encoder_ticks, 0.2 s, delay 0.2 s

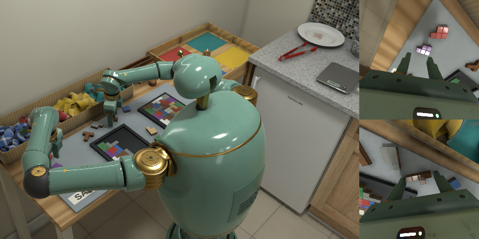R joints 99 6 -96 64 -122 100 -9, 589 -17 30, 0 0 -100, 60 -80 0, 72. L joints 106 62 -96 103 124 -106 98, 509 339 86, 0 0 -100, 40 -92 0, 42. Torso joints 225. Base. Camera -439 812 1215, 46 -59 -67, -73 -67 9
3174,2113,959,2774,661,3181,1941,72,3260,2756,959,3222,3461,847,3162,42,225,0,0,2048

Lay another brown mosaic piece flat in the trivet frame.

3173,2112,958,2772,662,3180,1940,69,3260,2756,959,3222,3461,847,3162,42,225,0,0,2048
